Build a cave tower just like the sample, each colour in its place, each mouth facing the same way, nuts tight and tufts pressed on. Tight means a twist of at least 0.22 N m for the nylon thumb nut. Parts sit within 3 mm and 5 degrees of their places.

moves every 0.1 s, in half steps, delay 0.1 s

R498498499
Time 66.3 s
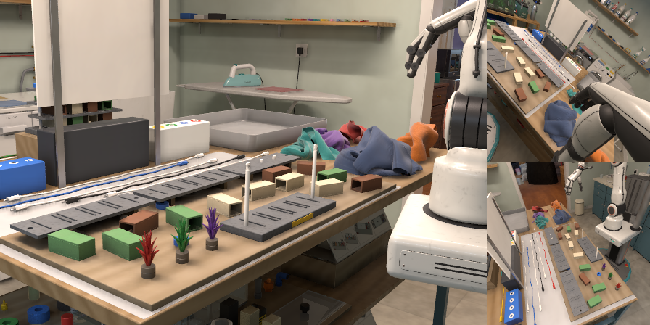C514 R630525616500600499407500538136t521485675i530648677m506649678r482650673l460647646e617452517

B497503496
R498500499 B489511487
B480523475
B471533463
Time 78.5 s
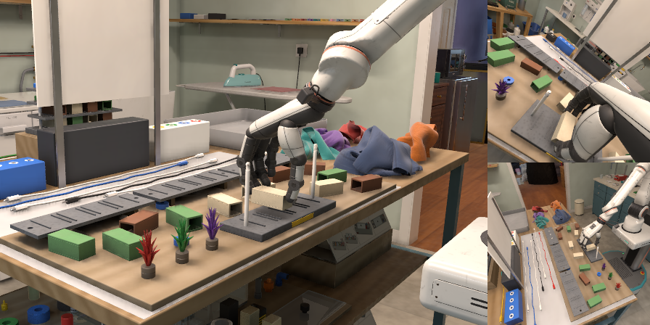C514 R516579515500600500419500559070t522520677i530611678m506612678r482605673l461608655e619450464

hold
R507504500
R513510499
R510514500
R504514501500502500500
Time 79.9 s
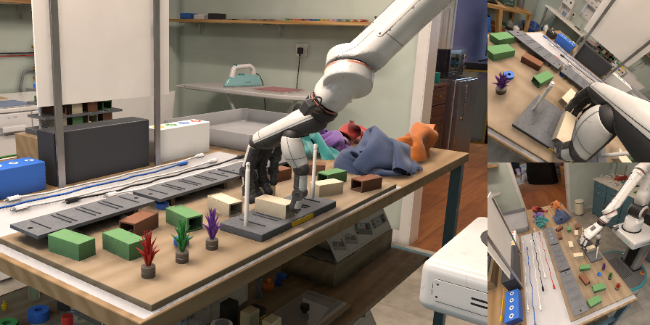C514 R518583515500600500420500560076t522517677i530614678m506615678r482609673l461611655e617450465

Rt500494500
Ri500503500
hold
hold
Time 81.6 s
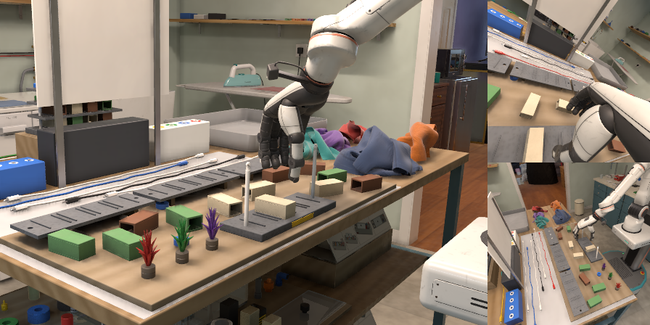C514 R523570534499600499467500594090t521511677i530622678m506622678r482623673l461626655e617450465

R519488539501538498500
R520488540501536498500
R522490538501536498500
R523490537501536498500
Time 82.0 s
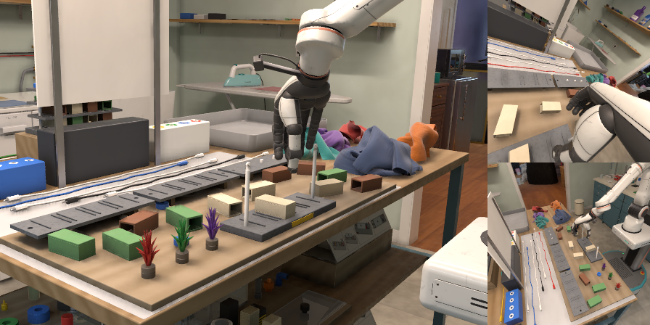C514 R527567543499600499494501600090t521511677i530622678m506622678r482623673l461626655e612451467

R524494535501538498500
R524500535501536498500
R527508535501536498500
R528512533500536500500
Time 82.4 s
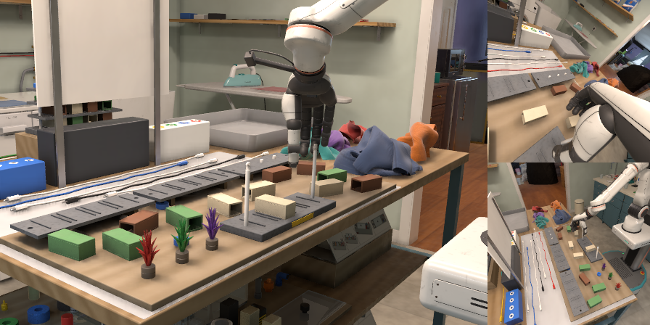C514 R532567550500600500523500597090t521511677i530622678m506622678r482623673l461626655e607452471

R528516533500536500500
R531518533501538498500
R530520530501536498500
R533520529501536498500
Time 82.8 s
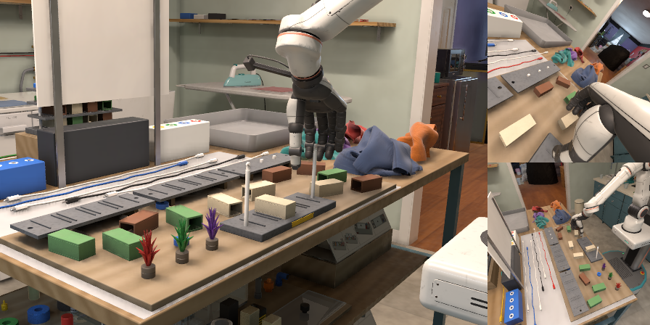C514 R538571557500600500549501587090t521511677i530622678m506622678r482623673l461626655e600454477

R534520528500536500500
R534520528500536500500
R535520526501536498500
R535520526501536498500
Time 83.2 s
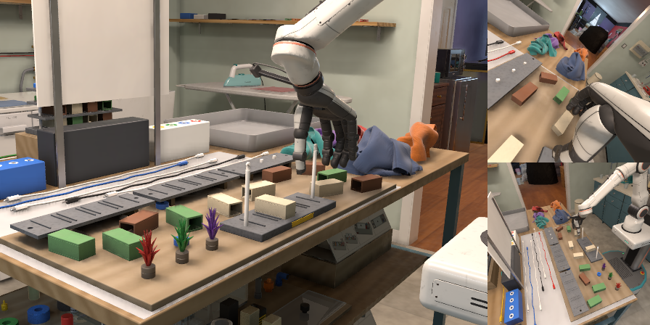C514 R546576564500600500572501570090t521511677i530622678m506622678r482623673l461626655e595457483

R533518522500530500500
R529516519500524500500
R517508510501514498500
hold
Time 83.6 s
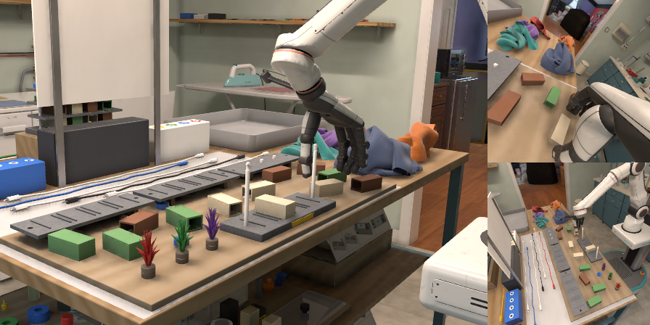C514 R551579568500600500584500555090t522511677i530622678m506622678r482623673l461626655e592459488

hold
R501498498500500500500
hold
Rt500497501i500504501m500502500r500498500
Rt500489501i501509501m501508500r500477494l502490502
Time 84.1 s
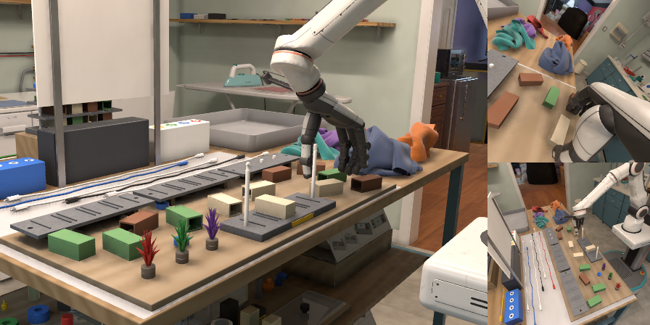C514 R551579568500600500584500555090t521511677i530623678m506622678r482623673l461626655e592459488

Rt500480500i503518500m502518500r502445469l506454494
Rt500480498i503517499m503522500r503443442l510431464
Rt500486497m502517499r502464438l506448435
Ri501507498r501489463l502482442
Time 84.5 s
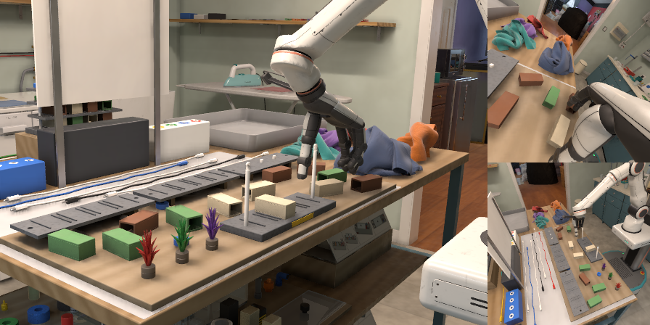C514 R551579568500600500584500555134t521489676i533643678m508644679r484560624l470560631e592459488

Rr501499486l500500473
Rr501500496l500503492
Ri500501500r501500497l500501496
Rt500508501i500494501m500497500r500501495
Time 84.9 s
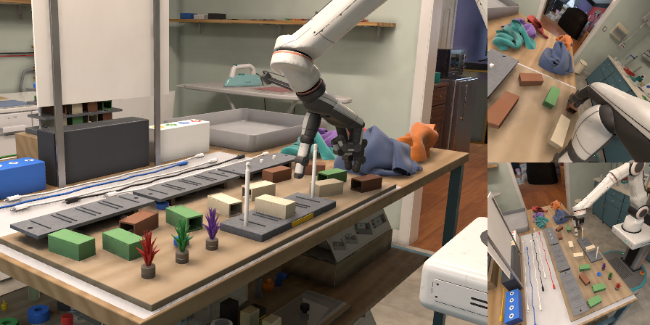C514 R551579568500600500584500555136t521485675i534648677m508649678r486556599l469555587e592459488

Rt500514501i500487501m500492500
Rt500516501i500486501m500487500
Rt500514500i500488500m501487500
Rt500512500i500488500m501487500
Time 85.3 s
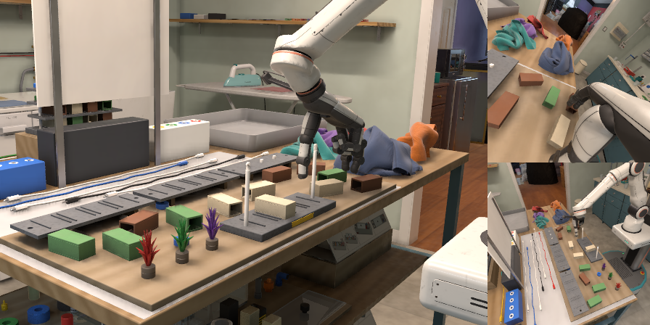C514 R551579568500600500584500555114t521501676i533634678m508637678r486557595l469555585e592459488

Ri500490500m500488500
Ri500495500m500495500
Ri500498500m500495500
Rt500505500i500499500m500499500r500500499l501501499
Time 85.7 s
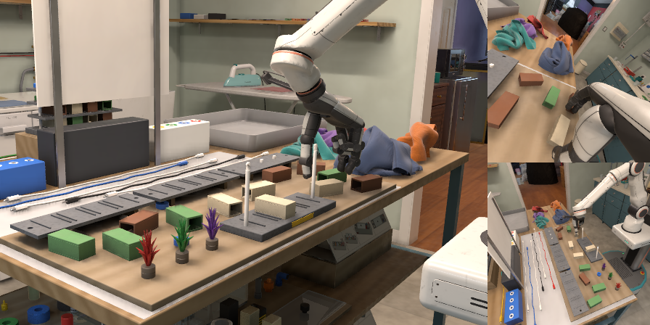C514 R551579568500600500584500555093t522510676i533623678m509625678r486557595l469555585e592459488

Rt500501500m500499500l501500500
Rm500499500
hold
hold
R503518500m500499500
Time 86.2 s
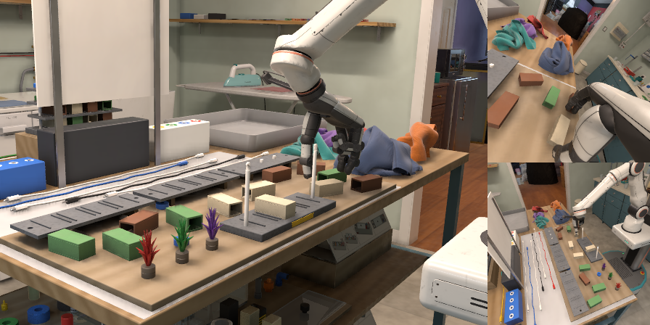C514 R551579568500600500584500555090t522512676i533622678m509623678r486557594l470555585e592459488

R504536501
R506538499
R503526500
R501510498
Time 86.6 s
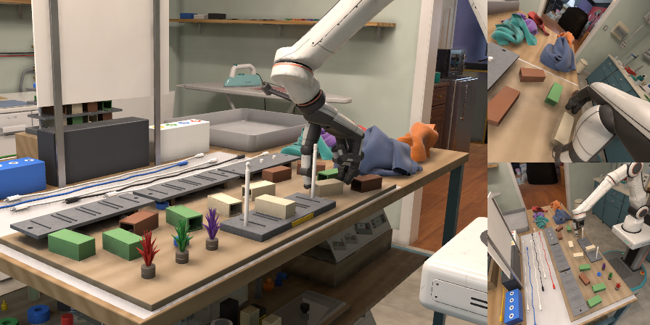C514 R552587568500600500584500555089t522512676i533622678m509622678r486557594l470555585e589461491

hold
hold
Rt500504500i500497500m500497500
Rt500509500i500492500m500492500
Rt500512500i500488500m500488500
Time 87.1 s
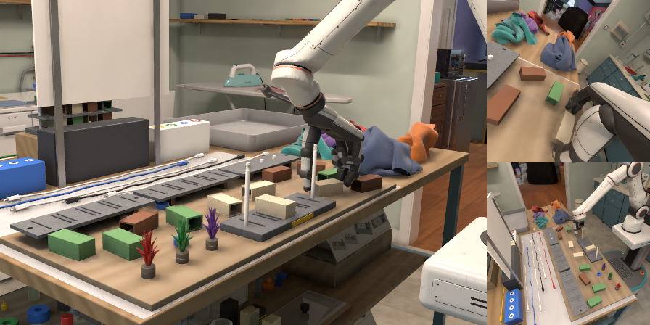C514 R552587568500600500584500555085t522514676i533620678m509620678r486557594l470555585e589461491

Rt500503500i500499500m500499500
Rt500508500i500497500m500498500r500501497l500501497
Rt501516499i500494500m500495499r500500496l501500496
Rt501520497i499491499m500491498r500500496l501501496
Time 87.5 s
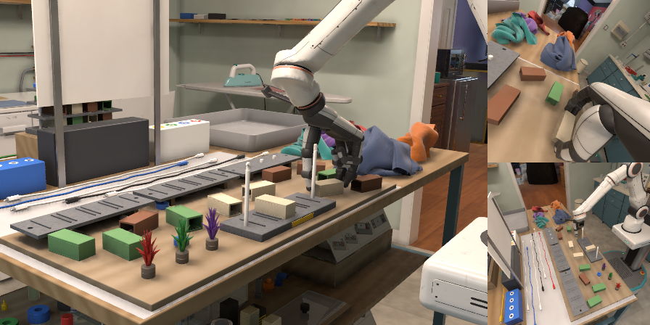C514 R552587568500600500584500555072t521521677i533614678m509615678r486557592l470556583e589461491

R503492500t501518497i499491499r500500496l501501496
R503482500t501519497i499488499m499489498r500500496l501501496
R501470498r500501496l500501497
R501464498r499501496l500501497
